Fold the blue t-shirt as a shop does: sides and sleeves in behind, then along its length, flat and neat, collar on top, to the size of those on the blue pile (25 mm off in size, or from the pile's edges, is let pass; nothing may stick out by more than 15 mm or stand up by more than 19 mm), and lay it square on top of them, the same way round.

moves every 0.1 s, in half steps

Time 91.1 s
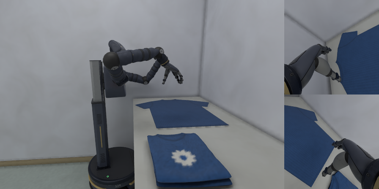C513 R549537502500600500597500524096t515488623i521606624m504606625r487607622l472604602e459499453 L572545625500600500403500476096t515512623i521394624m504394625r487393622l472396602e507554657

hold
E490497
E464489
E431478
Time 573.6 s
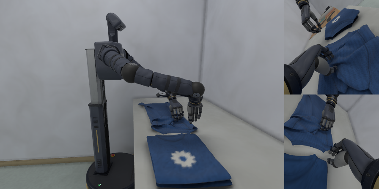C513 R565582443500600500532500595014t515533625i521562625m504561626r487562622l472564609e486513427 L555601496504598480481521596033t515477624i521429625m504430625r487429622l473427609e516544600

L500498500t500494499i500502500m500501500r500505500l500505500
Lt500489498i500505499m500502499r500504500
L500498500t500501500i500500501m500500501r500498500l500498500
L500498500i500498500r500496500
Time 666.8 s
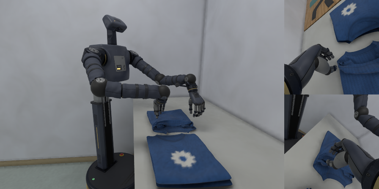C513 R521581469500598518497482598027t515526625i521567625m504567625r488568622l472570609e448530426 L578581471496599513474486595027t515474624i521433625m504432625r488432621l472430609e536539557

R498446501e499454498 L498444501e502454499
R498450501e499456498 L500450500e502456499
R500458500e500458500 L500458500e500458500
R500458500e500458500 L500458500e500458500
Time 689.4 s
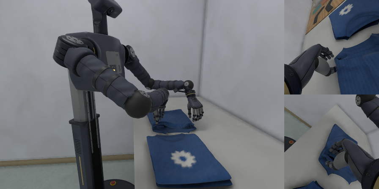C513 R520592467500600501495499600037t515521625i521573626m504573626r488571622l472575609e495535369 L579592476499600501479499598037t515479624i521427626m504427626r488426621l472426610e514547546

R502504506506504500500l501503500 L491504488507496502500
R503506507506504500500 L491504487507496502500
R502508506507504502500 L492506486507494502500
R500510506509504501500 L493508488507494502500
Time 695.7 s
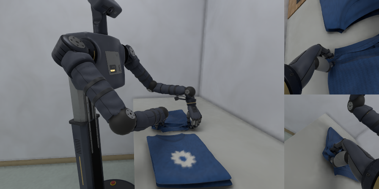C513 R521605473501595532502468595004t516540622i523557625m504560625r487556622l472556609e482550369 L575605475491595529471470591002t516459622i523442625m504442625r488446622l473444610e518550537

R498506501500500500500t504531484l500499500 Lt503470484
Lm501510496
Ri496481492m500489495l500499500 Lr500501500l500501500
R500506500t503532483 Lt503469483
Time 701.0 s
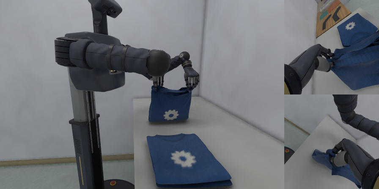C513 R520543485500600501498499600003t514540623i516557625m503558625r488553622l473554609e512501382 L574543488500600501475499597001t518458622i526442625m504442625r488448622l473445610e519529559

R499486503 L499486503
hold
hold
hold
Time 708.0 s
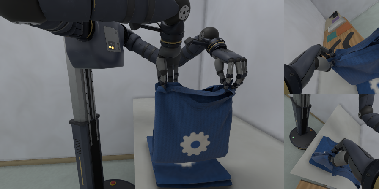C513 R516521368500599484498516599001t515541623i518557626m503557626r487551622l473552609e450471317 L570521370504598483476518595000t516456622i528443625m504443625r488448622l473446610e538504472

R500506451i501478490 L500506451496500500500i492519492e503472469
R499506458m502488494l500499500 L501506457i498522490e506468476
R499504464498500501500t503535481i497478490 L501504463497498499500e505470481
R499504468496500501500 L501504470m500512495e504472483
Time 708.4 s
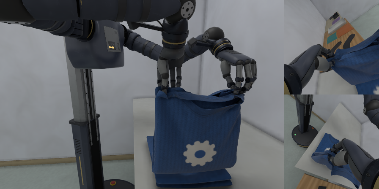C513 R516522358500598482498518598001t517541624i522556626m505557626r487550622l473551609e446471316 L570522360505598481476519595000t517456622i527442626m505442626r488449622l473446610e539497466

R501502474 L499502475497500499500i493520491e502478484
R500502478 L501502480l500501500e501482485
R499502485 L499502487e500486489
R499500492 L498500490t503471484e502486493
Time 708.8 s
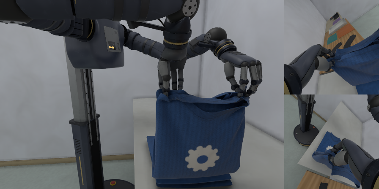C513 R516523353500598481498519598001t516541624i520557626m505557626r487550622l473551609e445471316 L570523356505598480476520595000t516456622i527442626m503443626r488449622l472447610e539493463

R500500494497500499500 L499500492e502488495
R500500494 L500500496e503490497
Lt503471484i493521491r500501500
L500498500m502512494
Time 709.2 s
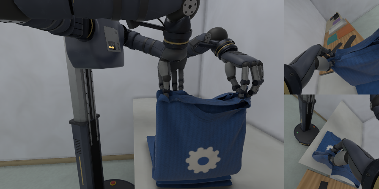C513 R516523351500598480497520598001t516541624i520557626m505557626r487550622l473551609e445471316 L570523354505598480476520595000t517455622i529443626m503443626r488449622l472447610e539491462

Lt503471483
Lt503470483i489517492m501513494l500501500
hold
Li491520491
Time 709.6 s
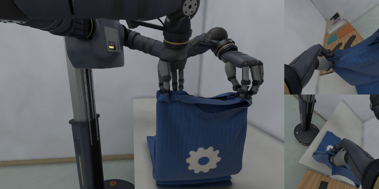C513 R516523351500598480498520598001t516541624i520557626m505557626r487550622l473551609e445471316 L570523354505598480476521595000t515454622i523441626m503442626r488450622l472448610e539491462

Li496523490
hold
L501498502
L501498504
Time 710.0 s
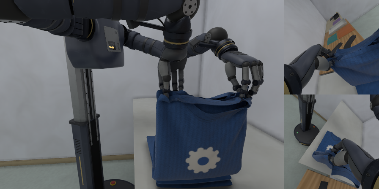C513 R516523351500598480498520598001t516541624i520557626m505557626r487550622l473551609e445471316 L570523354505598480476521595000t516454622i525441626m503442626r488450622l472448610e539491462

hold
hold
hold
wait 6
R501512502 L500512500e503496503
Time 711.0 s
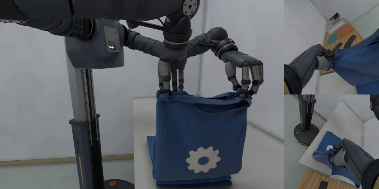C513 R516523351500598480498520598001t516541624i520557626m505557626r487550622l473551609e445471316 L570523354505598480476521595000t516454622i525441626m503442626r488450622l472448610e539491462

R499526503 L500526500e506494504
R499536503 L500532504e507496508
R500538504 L500532504e506496510
R500538506 L501530508498500501500e507500512
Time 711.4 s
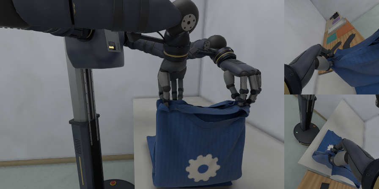C513 R516531352500598480498520598001t516541624i520557626m505557626r487550622l473551609e445473316 L570530354505598480476521595000t516454622i525441626m503442626r488450622l472448610e541490464

R497536510497500499500 L499528515496500500500e511506522
R498534516496500500500 L497526527493500498500e515514539
R499530524494500500500 L496522540493500498500
R498526539491500499500 L497520553491500499500
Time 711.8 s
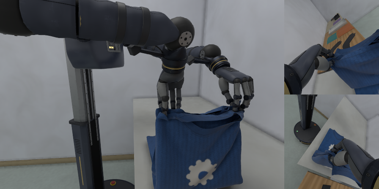C513 R515538356500597477498523597001t516541624i520557626m505557626r487550622l473551609e446476317 L570535361506597475476525594000t516454622i525441626m503442626r488450622l472448610e543493471

R497522553489500498500e521500505 L495522560490500497500
R497522559489500498500 L495524560490500497500
R494524558489500500500 L496524555493500498500
R494526556492500501500 L496526551493500498500e493536560
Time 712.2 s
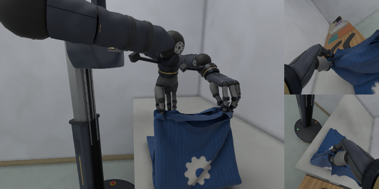C513 R515543366501595469498531595001t516541624i520557626m505557626r487550622l473551609e452477319 L569540372508595470476531592000t516454622i525441626m503442626r488450622l472448610e545500487

R496526551491500499500 L495528549491500499500
R497528548491500499500 L495528549491500499500
R496526551491500499500 L497526548493500498500
R495526549491500499500 L496526546493500498500
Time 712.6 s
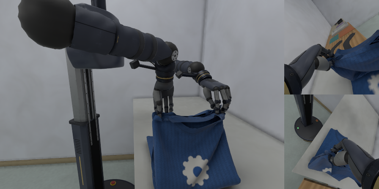C513 R514549378501593462498538593001t516541624i520557626m505557626r487550622l473551609e459481322 L568546383509593463476538589000t516454622i525441626m503442626r488450622l472448610e543506499

R496524546491500499500 L498526544492500497500
R497524542491500499500 L499526541492500497500
R497524537491500499500 L497524537493500498500
R498522533494500500500 L496522534494502500500
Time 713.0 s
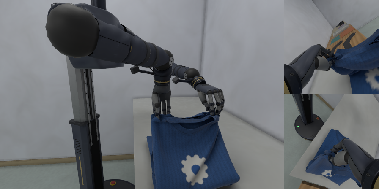C513 R514554386501590457498543590001t516541624i520556626m505556625r487550622l473551609e467485326 L568551391511590459477543587000t516453622i525441626m503442626r488450622l472448610e540510509

R497520531494500500500 L497520531494502500500
R497516527494500500500 L498518529494500500500
R499512524496500500500 L498514522495500498500
R499508513497500499500 L499508513
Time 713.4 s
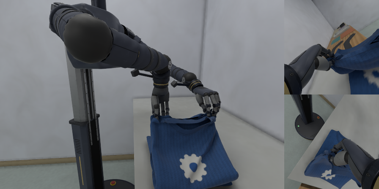C513 R513558392500588453498547588001t516540624i520556626m505556625r487550622l473551609e472488330 L568555396511588454478547586000t516453622i525441626m503442626r488450622l472448610e538511515

hold
R498500501
hold
hold
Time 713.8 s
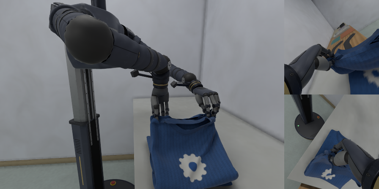C513 R513558392501588453498547588001t516540624i520556626m505556625r487550622l473551609e473488330 L568555397512588454478547586000t516453622i525441626m503442626r488450622l472448610e538511516

hold
hold
hold
hold
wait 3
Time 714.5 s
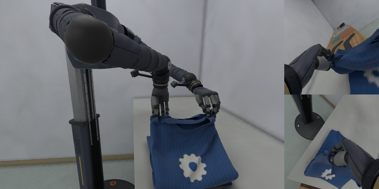C513 R513558392501588453498547588001t516540624i520556626m505556625r487550622l473551609e473488330 L568555397512588454478547586000t516453622i525441626m503442626r488450622l472448610e538511516

R498504507498500501500 L498504507498500501500
R499510513496500500500 L498510516497500499500
R499512520496500500500 L498514522496500500500
R499514524496500500500 L499514524496500500500
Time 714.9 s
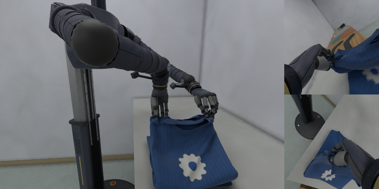C513 R513560395501587451498549587001t516540624i520556626m505556625r487550622l473551609e475489332 L567557400512587452478549584000t516453622i525441626m503442626r488450622l472448610e538511518

R497516527496500500500 L499518526495500498500
R497518527493500498500 L497520527493500498500
R498520529493500498500e528510528 L496522529493500498500
R499522530494500500500 L498524533493500498500
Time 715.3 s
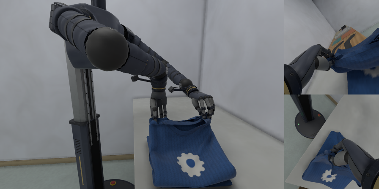C513 R513564401501585447498553585001t516540624i520556626m505556625r487550622l473551609e480492337 L567562406513585448479553582000t516453622i525441627m503442626r488450622l472448610e537510523

R499524530491500499500 L498526533493500498500
R495526532491500499500 L498526533493500498500
R498526533491500499500 L496528534490500497500
R497528531491498499500 L498530533490500497500
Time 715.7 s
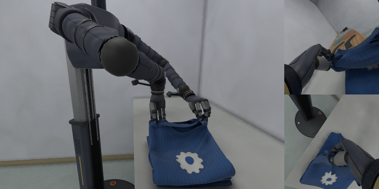C513 R512570408501581441498559581001t516540624i520556626m505556625r487550622l473551609e485496345 L567568413514581443480559578000t516453622i525441627m503442626r488450622l472448610e537508527

R497530531491498499500 L498532533490500497500
R497530531491500499500 L497532531490500497500
R498530529489500500500 L497534531491500499500
R498530529489500500500 L496534529490500497500
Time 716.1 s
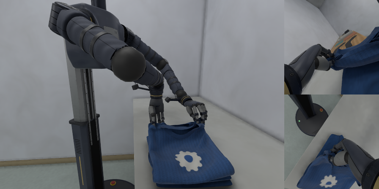C513 R512577414501576435498565576001t516540624i520556626m505556625r487550622l473551609e490501354 L566575420516576437481565574000t516453622i525441627m503442627r488450622l472448610e536508529

R497530527489500500500 L497534527490500497500
R497530525489500498500 L496532523490500497500
R497528520489500498500 L500530522490500497500
R498528518489500500500 L497530520490500497500
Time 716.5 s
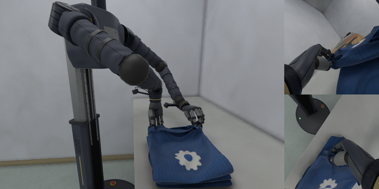C513 R512583418502570429498571570001t516540624i520556626m505556625r487550622l473551609e493506363 L566582425517571432482570569000t516453622i525441627m503442627r488450622l472448610e534512529

R498526516491500499500 L498528518490500497500
R499522513491500499500 L499526513490500497500
R500518511491500499500 L500524511490500497500
R499516509494500500500 L499518509493500498500
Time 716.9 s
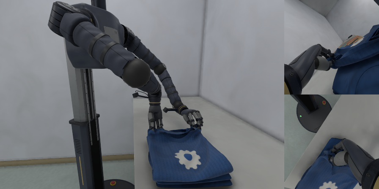C513 R512587421502565424498576565001t516540624i520556626m505556625r487550622l473551609e494509370 L566587427518566427484576564000t516453621i525441627m503442627r488450622l472448610e531516526

R498510507m500489495 L498512507
hold
R500500500
hold
